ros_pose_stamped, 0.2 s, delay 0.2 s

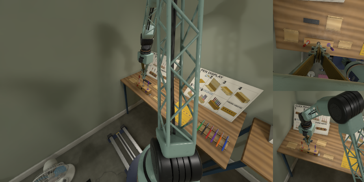R 604 -395 172, 0 0 -100, -100 0 0, 0. Camera 45 157 684, 58 -47 -67, -63 -78 0
pose: {position: {x: 0.6043, y: -0.3949, z: 0.1718}, orientation: {x: 0.707, y: -0.707, z: 0.001, w: 0.001}}
gripper: {position: 0.0000}

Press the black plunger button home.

pose: {position: {x: 0.6064, y: -0.3939, z: 0.1828}, orientation: {x: 0.707, y: -0.707, z: 0.001, w: 0.001}}
